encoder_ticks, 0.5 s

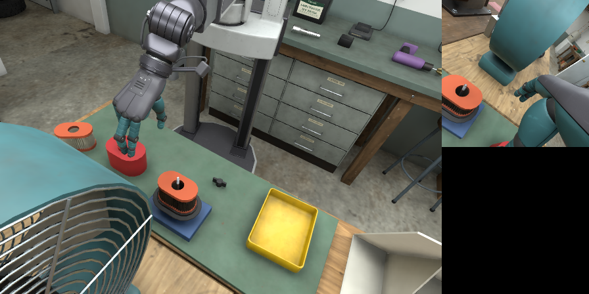R joints -3 95 101 -12 -60 20, 738 19 193, -1 0 -100, 97 -24 0, 88, tips 15 -4 122, 24 99 121, 6 99 123, -8 32 78, -18 33 70. Torso joints 706. Camera 1111 240 610, -70 -10 -71, -28 95 13
2013,3126,101,1912,1367,2273,88,15,-4,122,24,99,121,6,99,123,-8,32,78,-18,33,70,706

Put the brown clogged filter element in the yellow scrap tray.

1942,3117,142,1867,1361,2355,88,15,-4,122,24,99,120,6,99,123,-8,32,78,-18,33,70,706
